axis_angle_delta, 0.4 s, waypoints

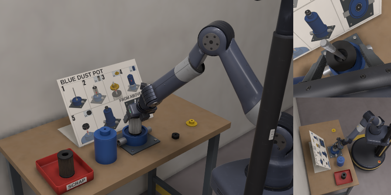R 533 342 116, 64 11 -76, 18 -98 1, 79. Camera -720 712 866, 85 -28 -45, -31 -95 2

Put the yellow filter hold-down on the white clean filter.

position: -3.6 -1.6 5.1; rotation: 0.03 -0.11 -0.99 0.7
